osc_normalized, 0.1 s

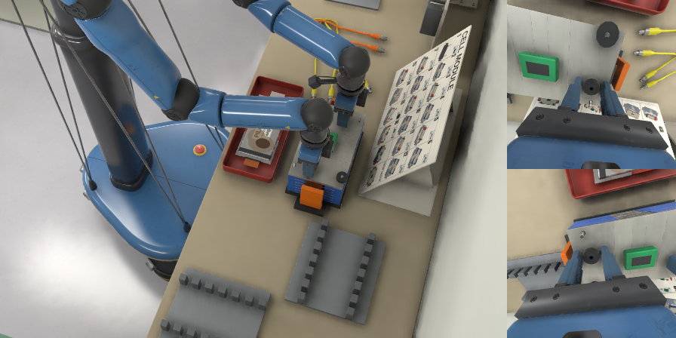R 550 -167 121, 0 0 -100, 1 100 0, 37. L 594 0 120, 0 0 -100, 1 100 0, 37. Base. Camera 704 -1035 1677, -16 46 -87, 95 31 -2

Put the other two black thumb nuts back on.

[-0.002, -0.001, -0.002, 0.000, 0.000, 0.000, 1.00, 0.000, 0.000, -0.002, 0.000, 0.000, 0.000, 1.00, 0.000, 0.000, 0.000]
